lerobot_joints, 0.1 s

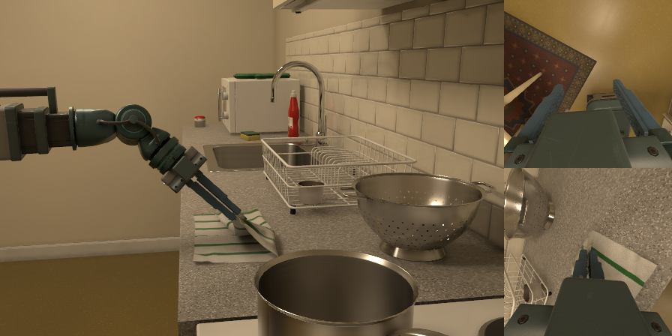R joints 81 21 21 -21 -46 96, 87 -778 90, -14 -72 -68, -26 69 -68, 3. L joints 0 203 140 0 -90 0, 794 169 12, 0 0 -100, 0 -100 0, 80. Torso joints 672. Camera -756 -702 361, 97 -13 -22, -14 -99 -1
{"right_j1.pos": 80.8, "right_j2.pos": 20.9, "right_j3.pos": 20.9, "right_j4.pos": -20.8, "right_j5.pos": -46.4, "right_j6.pos": 96.1, "right_grip.pos": 4, "left_j1.pos": -0.1, "left_j2.pos": 202.8, "left_j3.pos": 139.6, "left_j4.pos": -0.1, "left_j5.pos": -89.9, "left_j6.pos": 0.1, "left_grip.pos": 100, "t1.pos": 671.8}

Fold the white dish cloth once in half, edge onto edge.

{"right_j1.pos": 80.6, "right_j2.pos": 34.6, "right_j3.pos": 34.6, "right_j4.pos": -18.2, "right_j5.pos": -62.0, "right_j6.pos": 98.0, "right_grip.pos": 8, "left_j1.pos": -0.1, "left_j2.pos": 202.7, "left_j3.pos": 139.5, "left_j4.pos": -0.1, "left_j5.pos": -89.9, "left_j6.pos": 0.1, "left_grip.pos": 100, "t1.pos": 671.8}
